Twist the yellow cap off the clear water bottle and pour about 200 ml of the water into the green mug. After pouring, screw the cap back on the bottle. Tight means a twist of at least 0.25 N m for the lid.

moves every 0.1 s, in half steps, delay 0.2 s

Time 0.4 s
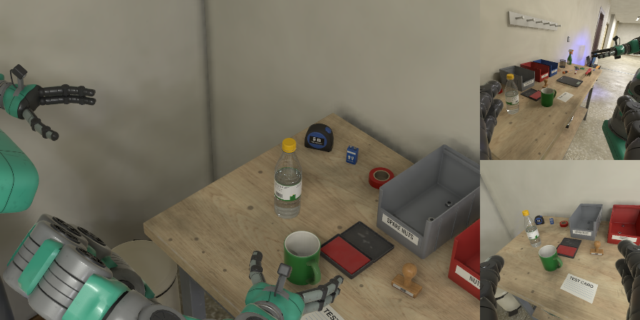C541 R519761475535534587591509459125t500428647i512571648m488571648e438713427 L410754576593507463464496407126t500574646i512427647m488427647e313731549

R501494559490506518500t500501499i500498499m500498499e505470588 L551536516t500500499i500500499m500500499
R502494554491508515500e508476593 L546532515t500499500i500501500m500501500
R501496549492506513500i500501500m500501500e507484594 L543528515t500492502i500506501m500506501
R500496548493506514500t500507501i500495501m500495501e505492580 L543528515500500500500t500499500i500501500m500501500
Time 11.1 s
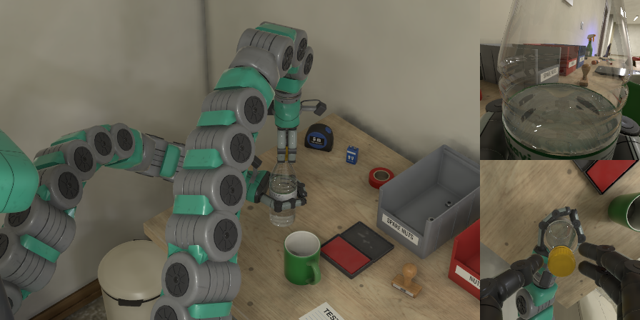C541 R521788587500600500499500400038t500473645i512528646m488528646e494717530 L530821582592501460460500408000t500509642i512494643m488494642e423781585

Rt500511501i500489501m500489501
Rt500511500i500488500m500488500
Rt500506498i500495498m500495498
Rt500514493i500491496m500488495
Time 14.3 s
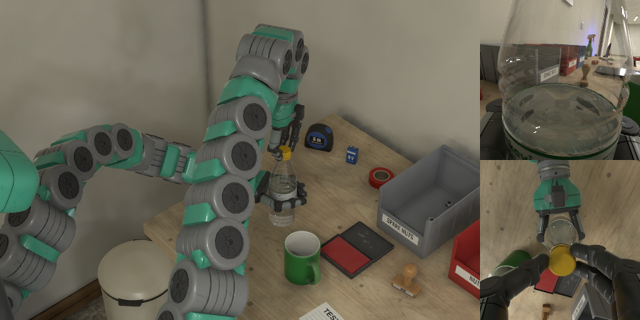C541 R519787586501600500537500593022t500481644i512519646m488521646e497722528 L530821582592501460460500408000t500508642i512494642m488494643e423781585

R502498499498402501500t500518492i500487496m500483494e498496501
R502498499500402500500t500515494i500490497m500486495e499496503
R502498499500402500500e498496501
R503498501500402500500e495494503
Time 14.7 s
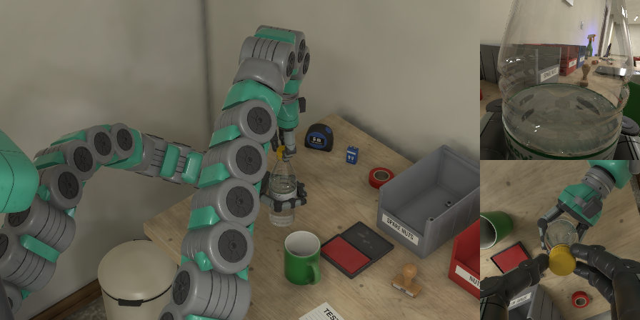C541 R519787586500600500465500593021t500481644i512519646m488521646e499723527 L530821582592501460460500408000t500508642i512494642m488494643e423781585

R503498501500402500500e499496503
R503498501500404500500e493494504
R503498501499402498500e481484508
R502498499499402498500t500517493i500488496m500484494e479482509
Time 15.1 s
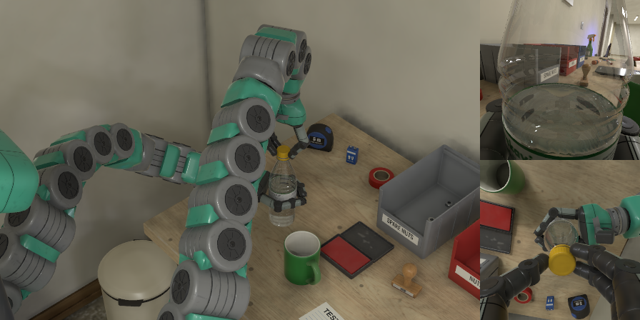C541 R520787586499600500411499545022t500481645i512519646m488521646e498722527 L530821582592501460460500408000t500508642i512495642m488494643e423781585

R501498502499398498500t500516493i500489496m500485494e492494503
R501500502500404500500t500518492i500487495m500483494e506506498
R503498501500416500500t500517493i500488496m500484494e512510497
R500496500500440500500t500518492e512506497
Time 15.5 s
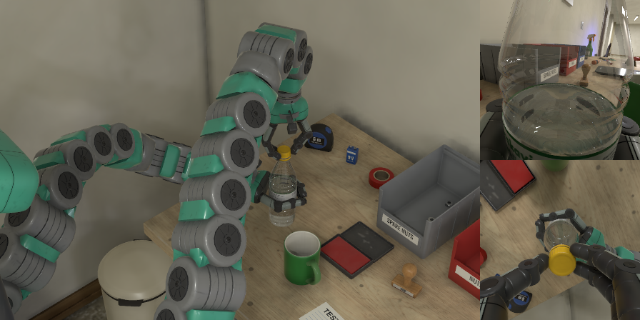C541 R520787586500600500404500473022t500481645i512519646m488521646e496720529 L530821582592501460460500408000t500509642i512495642m488494643e423781585

R500488500500472500500t500521491i500485495m500482493
R500476500t500520491i500486495
R501466502t500515494i500489497m500486495e506484498
R501464502e495476503
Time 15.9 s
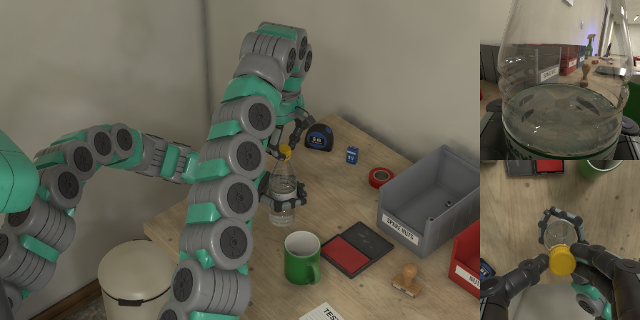C541 R520785586500600500425500434022t500481645i512519646m488521646e498721528 L530821582592501460460500408000t500509642i512495642m488494643e423781585

R500472500500500500500t500517493i500488496m500485494e491476504
R500484500t500516494i500489496m500485495e492486503
Re495494503
R500500500
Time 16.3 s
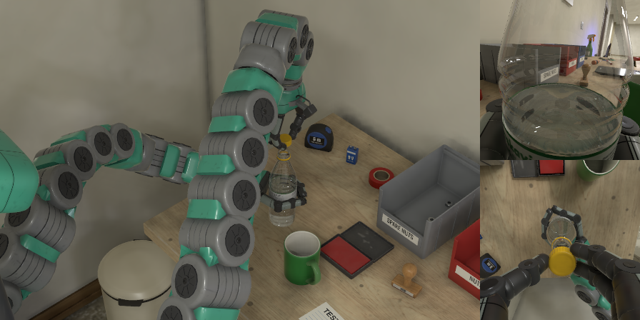C541 R521778586500600500425500434022t500481645i512519646m488521646e499717528 L530821582592501460460500408000t500508642i512495642m488494643e423781585

hold
hold
R514492493508502495500
R531484485518504488500 L500504500
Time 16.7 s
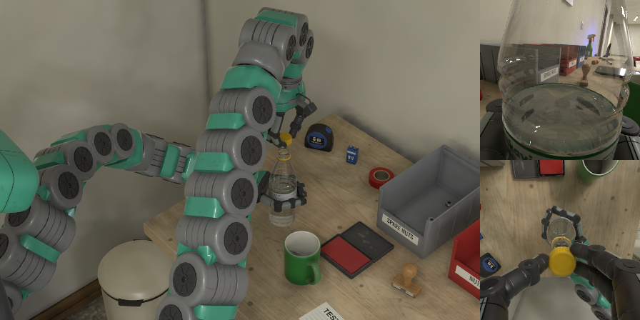C541 R521778586500600500425500434022t500481645i512519646m488521646e498716529 L530821582592501460460500408000t500509642i512495642m488494643e423781585

R539480479523506485500t500517492i500488495m500485494 L500494500
R541478478528506484500t500520491i500486495m500482493 L500482500502500499500
R539482479528506481500t500522490i500484494m500480493 L502462499505500497500t500481490i500506499
R539488479528506481500t500523489i500483494m500480492 L503452498511500495500
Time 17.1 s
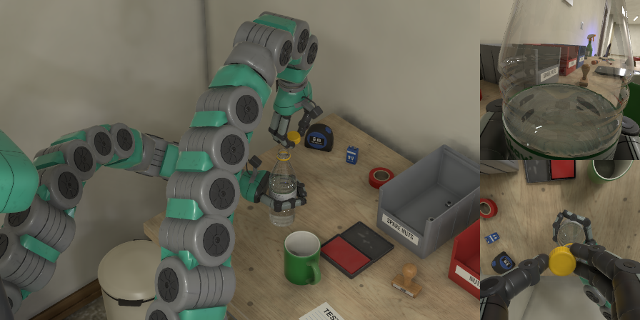C541 R526775584506599511424512436022t500481645i512519646m488521646e491710522 L530820582591501460460500409000t500508642i512495642m488494643e423780585

R539492479528506481500 L511460495521500491500
R538494477527506480500 L519476490526500488500
R536498479527508480500e476484442 L524488486530500487500i500508497
R533500481527506482500e492482436 L526494485532498486500
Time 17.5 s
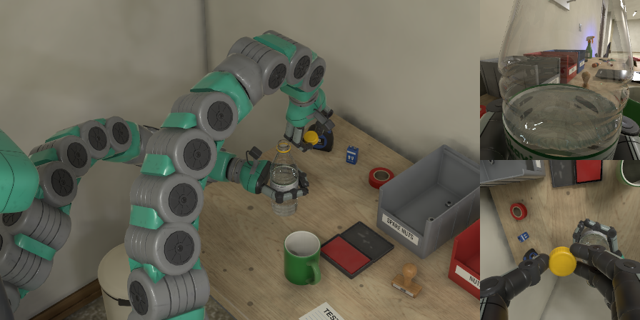C541 R535773580518593531424534444021t500481644i512519646m488521646e481705510 L531812581591500459460510409000t500508642i512494643m488494643e422775584

R523504487520504487500e498492453 L526498485532498486500
R513502491511504491500e497498473 L525500484532500486500
R505500497506502494500 L523502485532500486500
Rt500520491i500485494m500481493 L523504485532500486500e521504488
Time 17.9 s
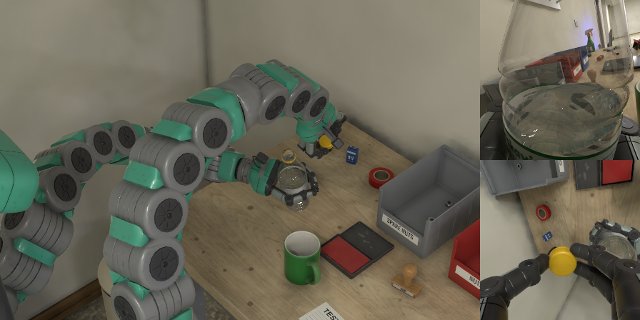C541 R543773576530583547427551455021t500481644i512519646m488521646e479702499 L537810578592500460462535414000t500508642i512494643m488494643e427776580

Rt500515494i500489496m500485495 L524504486533500485500e523500492
L523506487534498487500e522502490
L523508487533498488500e519508485
L523508487532500486500e522512486
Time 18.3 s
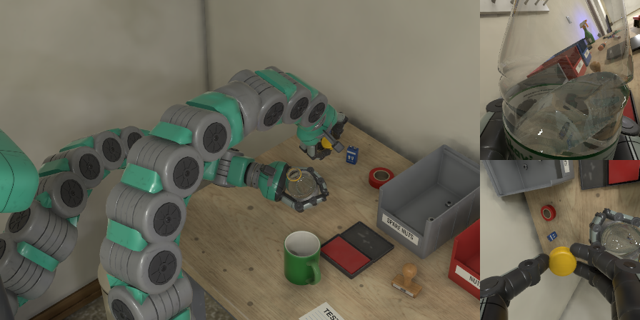C541 R543773576532581548428554457022t500481644i512519646m488521646e479702497 L542811575591500459467559426000t500508642i512494643m488494643e432777578

L523510487532500486500e522510490
L523514487532498486500e522508493
L522516486532498486500
L520514487533500488500
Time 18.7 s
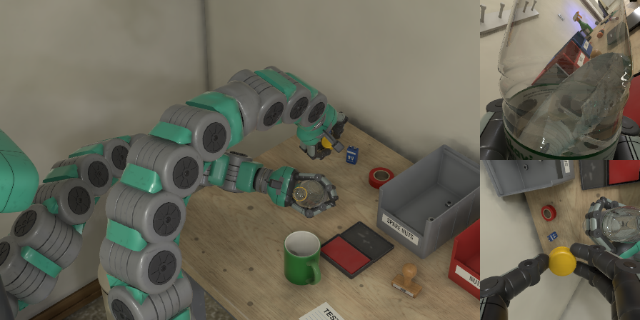C541 R543773576532581548428554457022t500481644i512519646m488521646e479702497 L547813573591500459475578443000t500508642i512494643m488494643e437780575

L518512491527500490500
L513510494519500492500e512506497
hold
hold
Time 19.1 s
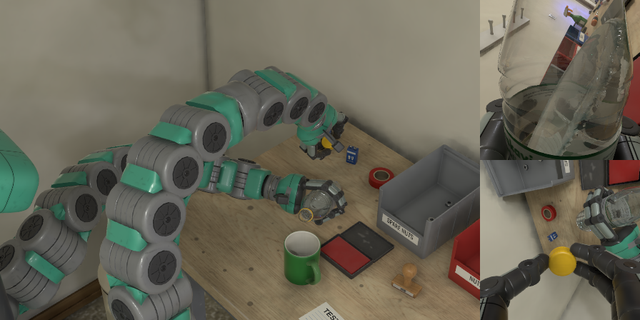C541 R543773576532581548428554457022t500481644i512519646m488521646e479702497 L552817570591500459483591462000t500509642i512494643m488495643e441783572

hold
L501498497501500502500
L500498500503500501500
L501494502508500497500
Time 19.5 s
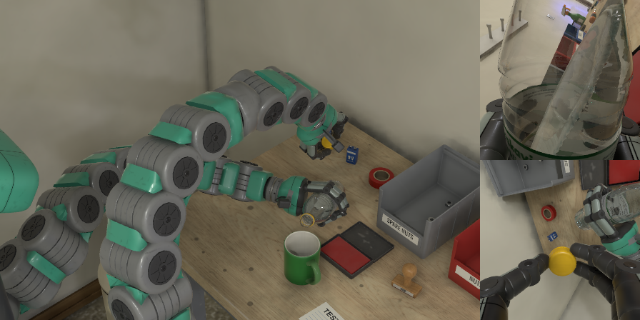C541 R543773576532581548428554457022t500481644i512519646m488521646e479702497 L552817570591500460485593465000t500509642i512494643m488495643e442783572

L502492503516500495500
L502488503522500493500
L502484506525500491500
L502482506526500488500i500511495m500511495e498490501
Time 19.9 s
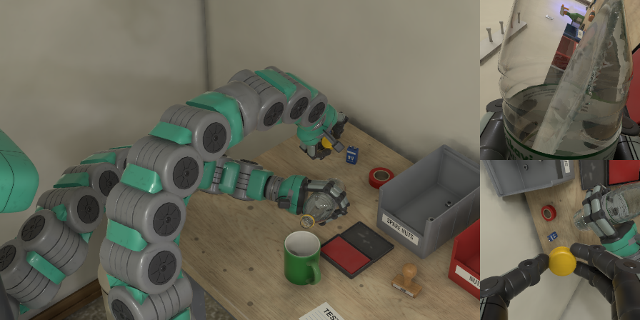C541 R543773576532581548428554457022t500481644i512519646m488521646e479702497 L553816570591500460487595471000t500509642i512494643m488495643e442782571

L502480503526500488500e497484507
L501480502525500491500e495482503
L498482501522500493500e494486499
L499488498514500496500e496492498
